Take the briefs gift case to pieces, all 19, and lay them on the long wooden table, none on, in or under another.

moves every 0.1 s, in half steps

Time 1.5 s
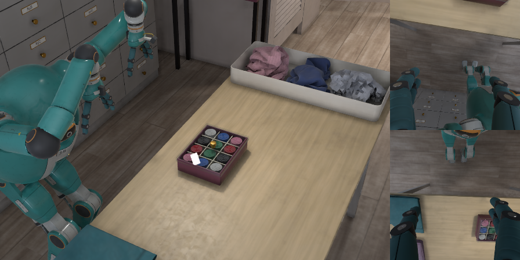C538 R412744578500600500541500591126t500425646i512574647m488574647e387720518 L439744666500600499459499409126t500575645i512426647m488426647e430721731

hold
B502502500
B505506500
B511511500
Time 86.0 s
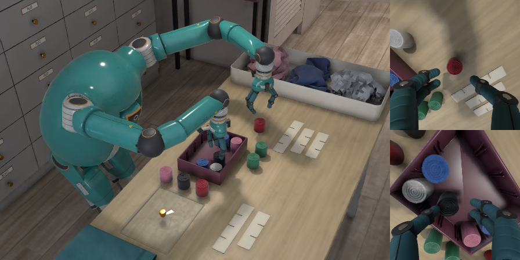C538 R513800600498600504465495594056t500463646i512536647m488536646e459747548 L559787651500600500594500534056t500537646i512464647m488464646e517730712

R501490502
R514492489496500498500
R524502479493500498500t500499500
R519516485496500498500
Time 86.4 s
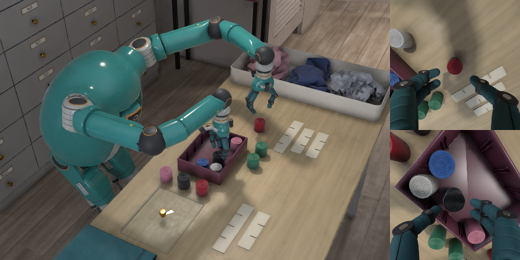C538 R515800598499600502465498594055t500464646i512536647m488536646e460746550 L559787651500600500594500534056t500537646i512464647m488464646e517730712

R508526494
R502526499
R500520500
R500512500
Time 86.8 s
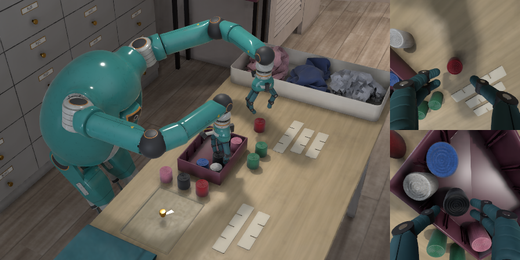C538 R516805597499600502465498594055t500463646i512536647m488536646e460749550 L559787651500600500594500534056t500537646i512464647m488464646e517730712

hold
R500500500
hold
R499500498t500504500i500496500m500496500
R493500498t500505500i500495500m500495500
R489500496t500505500i500495500m500495500
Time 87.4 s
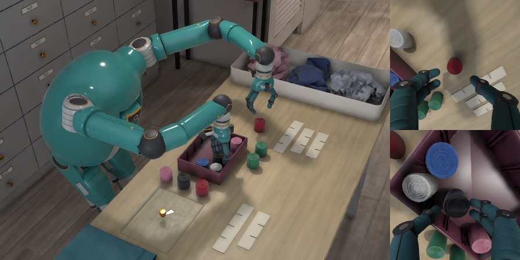C538 R516805597499600501465498594050t500466646i512534647m488534647e459750549 L559787651500600500594500534056t500537646i512464647m488464646e517730712

R492500496t500505500i500495500m500495500
Rt500505500i500495500m500495500
Rt500505500i500495500m500495500
Rt500501500i500500499m500495500
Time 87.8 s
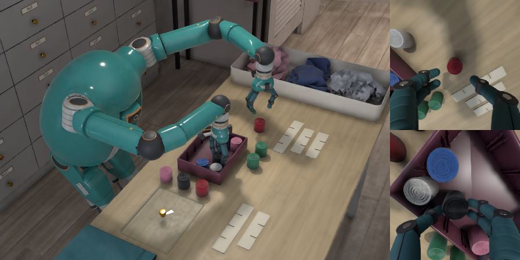C538 R515805597499600502465498594042t500470646i512530647m488528647e459750548 L559787651500600500594500534056t500537646i512464647m488464646e517730712

Rm500495500
Rm500495500
Rt500503499i500498500m500499500
R500498500t500508498i500495500m500497499 L496502495
R500492500t500512497i500492499m500494498 L475506471
